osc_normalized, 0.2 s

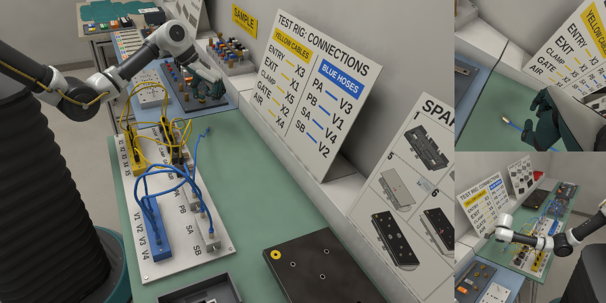R 543 -326 967, -15 -6 -99, 70 -71 -7, 9, tips 17 30 106, 18 64 108, 6 43 74, -10 40 66, -22 40 59. Base. Camera -41 -965 1480, 56 53 -64, 69 -72 0

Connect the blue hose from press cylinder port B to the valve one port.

[-0.024, -0.009, -0.221, 0.095, 0.056, -0.106, 0.81, 0.000, 0.000, 0.000, 0.000, 0.000, 0.000, 0.000, 0.000, 0.000, 0.000, 0.000, 0.000, 0.000, 0.000, 0.000, 0.000, 0.000, 0.000]
